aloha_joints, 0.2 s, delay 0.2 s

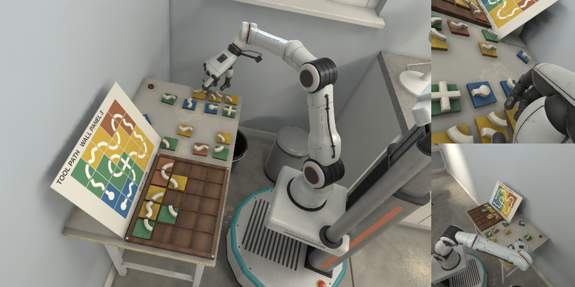R joints 40 28 78 11 99 -135, 588 -250 38, 3 7 -100, 55 83 7, 27, tips 24 33 154, 23 100 156, 8 62 105, -14 57 94, -31 55 85. Torso joints 281. Base. Camera 312 756 930, 14 -62 -77, -93 -35 11
[0.696, 0.488, 1.364, 0.186, 1.731, -2.358, 0.20, 0.024, 0.033, 0.154, 0.023, 0.100, 0.156, 0.008, 0.062, 0.105, -0.014, 0.057, 0.094, -0.031, 0.055, 0.085, 0.281, 0.000, 0.000, 0.000]

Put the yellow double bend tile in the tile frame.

[0.698, 0.483, 1.374, 0.191, 1.707, -2.357, 0.20, 0.024, 0.033, 0.155, 0.023, 0.100, 0.156, 0.008, 0.062, 0.105, -0.014, 0.057, 0.094, -0.030, 0.056, 0.084, 0.281, 0.000, 0.000, 0.000]
